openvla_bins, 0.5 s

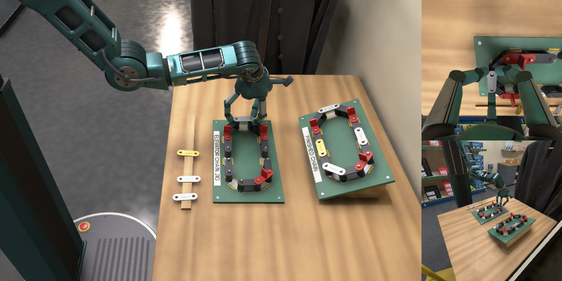R 116 -67 1060, 3 71 70, -49 62 -61, 43, tips 0 -15 152, 14 8 153, -51 29 152. Base. Camera 752, 1 -71 -70

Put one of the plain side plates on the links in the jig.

128 128 128 128 128 128 91 128 122 129 132 130 129 121 132 128 128 128 128
